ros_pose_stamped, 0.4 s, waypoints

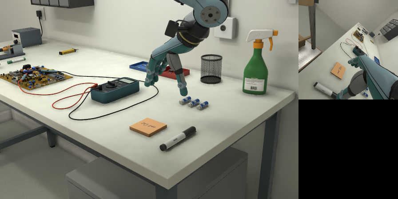R 697 -268 144, 0 2 -100, -3 100 2, 96, tips 15 -10 123, 21 104 125, 4 103 125, -13 104 121, -27 101 104. Camera 84 -804 433, 67 65 -37, 69 -73 -3
pose: {position: {x: 0.6967, y: -0.2680, z: 0.1444}, orientation: {x: 0.015, y: -1.000, z: -0.009, w: 0.001}}
gripper: {position: 0.0960}
thumb: {thumb_x: 0.0152, thumb_y: -0.0100, thumb_z: 0.1235}
index: {index_x: 0.0212, index_y: 0.1035, index_z: 0.1250}
middle: {middle_x: 0.0038, middle_y: 0.1035, middle_z: 0.1255}
ring: {ring_x: -0.0130, ring_y: 0.1041, ring_z: 0.1211}
little: {little_x: -0.0275, little_y: 0.1012, little_z: 0.1040}

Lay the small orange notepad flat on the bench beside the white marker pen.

finished: true
